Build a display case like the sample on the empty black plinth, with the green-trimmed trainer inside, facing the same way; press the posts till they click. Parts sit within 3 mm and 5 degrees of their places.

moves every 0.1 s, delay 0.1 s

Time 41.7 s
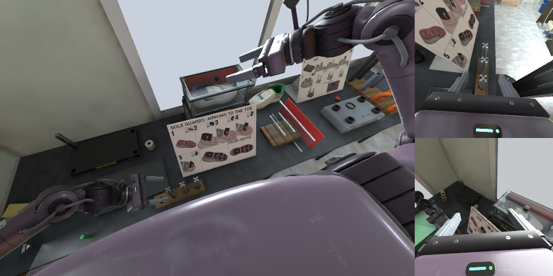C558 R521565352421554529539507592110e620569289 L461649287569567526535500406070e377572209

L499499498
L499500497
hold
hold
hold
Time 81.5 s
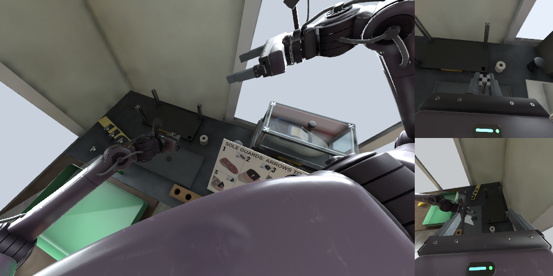C558 R521565352421554529539507592110e620569289 L465648349529567568592500461020e394598242

L518503544
L519503545
L517504539
L511506526
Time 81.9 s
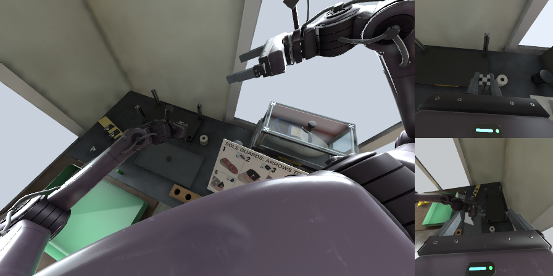C558 R521565351421554529539507592110e620569289 L473650367529567568592500461020e405599257

L505509514
L501508505
L500505500
hold
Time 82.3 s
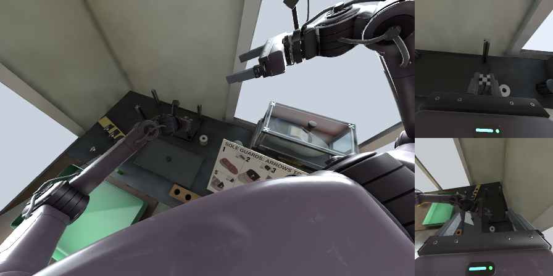C558 R521565351421554529539507592110e620569289 L476653375529567568592500461020e412599264

hold
hold
hold
hold
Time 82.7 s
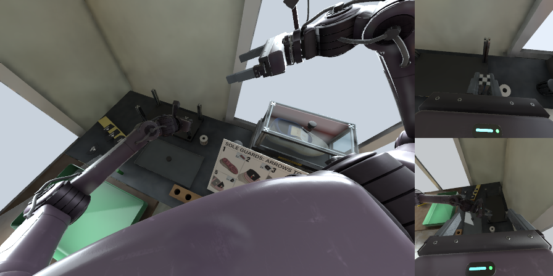C558 R521565351421554529539507592110e620569289 L477654375529567568592500461020e412599264

L499499498
L499501496
L500502495
L500503494
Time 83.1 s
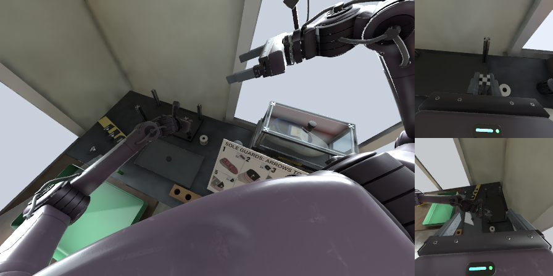C558 R521565351421554529539507592110e620569289 L477655375529567568592500461020e412599264

L499503495
L499504495
L500504496
L500504497
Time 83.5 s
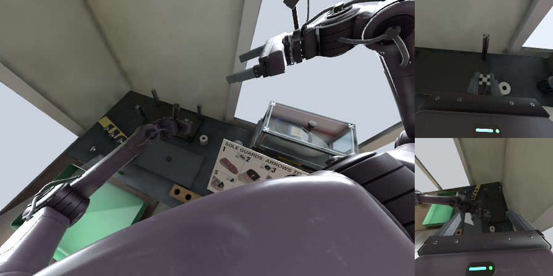C558 R521565351421554529539507592110e620569289 L477657373529567568592500461020e412600263

L499504497
L499505498
L499505498
L500504498
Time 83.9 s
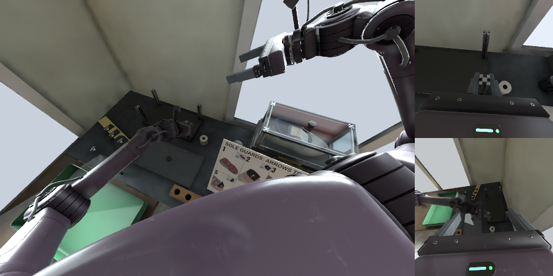C558 R521565351421554529539507592110e620569289 L477659373529567568592500461020e412601262

L500504499
L500504499
L499505498
L499505498
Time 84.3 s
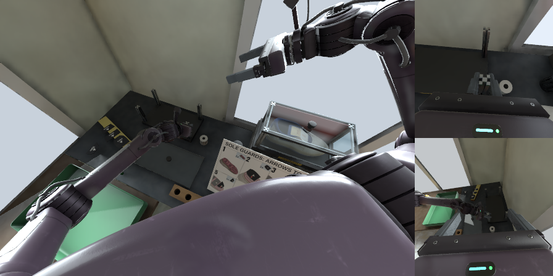C558 R521565351421554529539507592110e620569289 L477662373529567568592500461020e413601263

L500504499
L500504499
L500504499
L499505498
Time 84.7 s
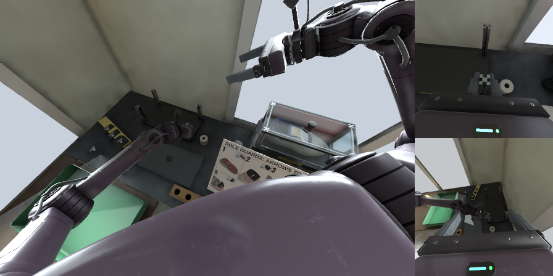C558 R521565351421554529539507592110e620569289 L477664373529567568592500461020e414602263

L499499499
L500499499
hold
hold
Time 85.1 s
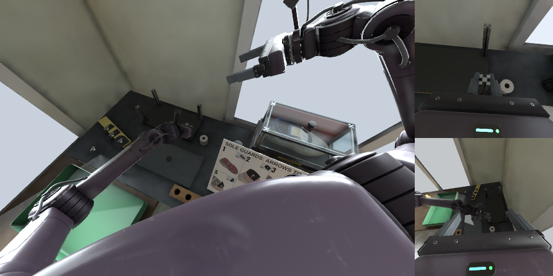C558 R521565351421554529539507592110e620569289 L477664373529567568592500461020e414602262

hold
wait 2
L500498498
L500496498
hold
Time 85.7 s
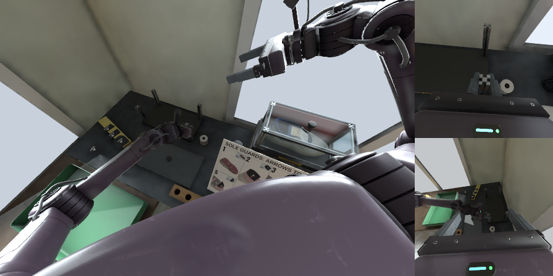C558 R521565351421554529539507592110e620569289 L477664373529567568592500461020e414602262

hold
hold
L500497498
L500498499500500500531
hold
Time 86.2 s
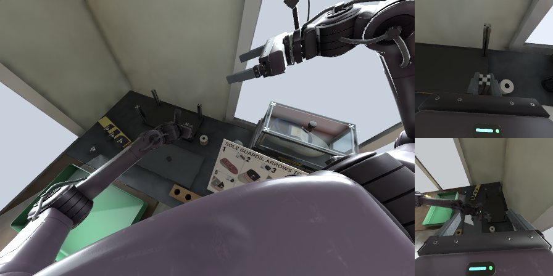C558 R521565351421554529539507592110e620569288 L477664373529567568592500461020e414602262

L500499498
hold
hold
hold
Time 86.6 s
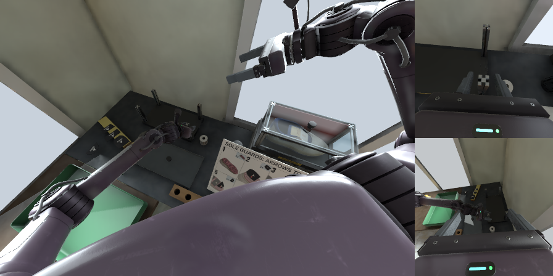C558 R521565351421554529539507592110e620569289 L477663373529567568592500461051e414602263

hold
hold
hold
R511506498500504499500 L498487495
R524515499500508499500e499521484 L496475491
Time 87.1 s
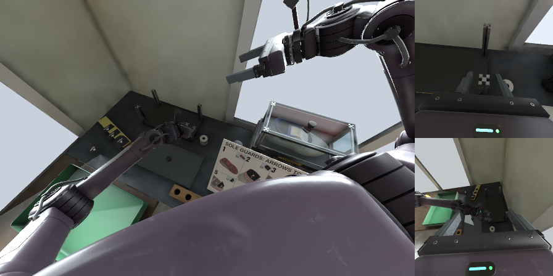C558 R521565351421554530539507592110e620569289 L477663373529567568592500461051e414602262

R535522499500511498500e501524472 L495469489
R543526498499514497500e502521463 L493468488
R548527498499516497500e502517456 L483468488501498500500
R549527499499517497500e503510452 L472471486501495499500
